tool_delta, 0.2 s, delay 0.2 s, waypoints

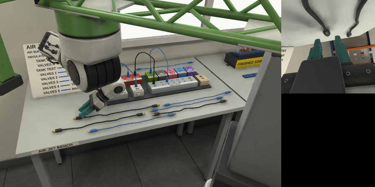R -275 714 845, -77 61 -20, 25 0 -97, 31. Base. Camera 755, 1 57 82, 100 -2 0

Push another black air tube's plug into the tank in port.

R504497515500500500492 B500500500
